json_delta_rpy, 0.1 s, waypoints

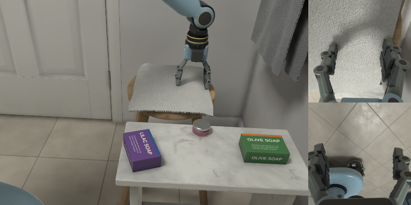R 628 -241 576, 0 0 -100, 0 -100 0, 104. L 123 775 467, 0 0 -100, 71 70 1, 75. Camera 645 97 955, -60 58 -56, 68 73 4

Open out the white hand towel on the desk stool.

{"right": {"position": {"x": -0.4, "y": 0.0, "z": -0.6}, "rotation": {"roll": 0.0, "pitch": -0.2, "yaw": 0.0}}, "left": {"position": {"x": 0.1, "y": -0.4, "z": -1.9}, "rotation": {"roll": -0.1, "pitch": 0.0, "yaw": 0.0}}}
